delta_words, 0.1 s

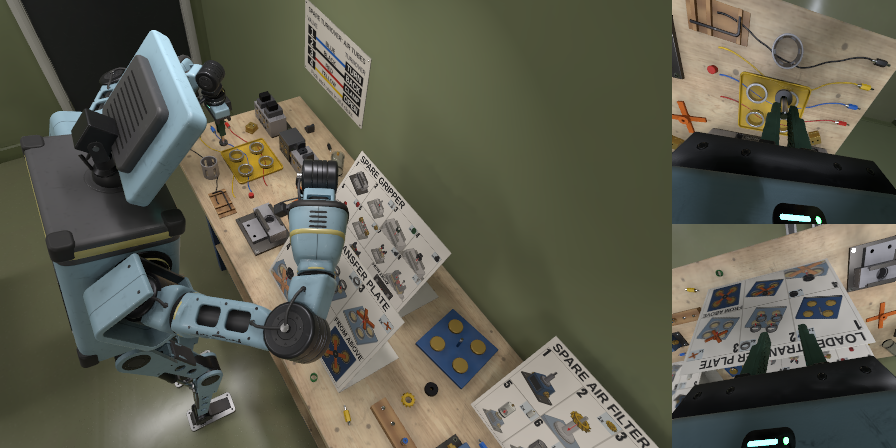R 11 852 622, 1 100 1, -52 0 86, 40. L -322 1000 1161, 1 100 1, -52 0 85, 11. Base. Camera 1170, 5 79 62, 100 -6 0

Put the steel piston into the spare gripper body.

R right 0 tipaway 0 L right 34 near 52 tipaway 0 close 4 B500500500
